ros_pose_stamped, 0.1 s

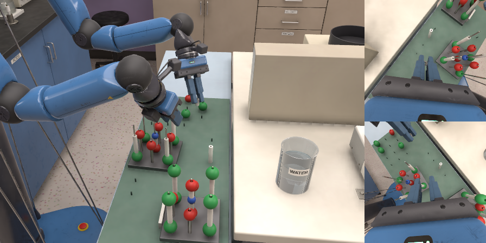R 579 -100 190, 22 53 -82, 92 -38 0, 23. L 618 72 148, 30 -49 -82, -86 -51 -1, 10. Base. Camera 752 -860 714, -16 81 -57, 98 18 -2
right_pose: {position: {x: 0.5787, y: -0.1002, z: 0.1903}, orientation: {x: -0.792, y: -0.530, z: -0.252, w: 0.168}}
right_gripper: {position: 0.0226}
left_pose: {position: {x: 0.6178, y: 0.0716, z: 0.1480}, orientation: {x: 0.828, y: -0.474, z: 0.263, w: 0.147}}
left_gripper: {position: 0.0105}
base: {forward: 0.0000, left: 0.0000, turn_left: 0.000}

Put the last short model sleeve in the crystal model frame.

right_pose: {position: {x: 0.6156, y: -0.0730, z: 0.1810}, orientation: {x: -0.792, y: -0.530, z: -0.252, w: 0.168}}
left_pose: {position: {x: 0.5892, y: 0.0389, z: 0.1734}, orientation: {x: 0.827, y: -0.475, z: 0.262, w: 0.151}}
left_gripper: {position: 0.0070}
base: {forward: 0.0000, left: 0.0001, turn_left: 0.000}
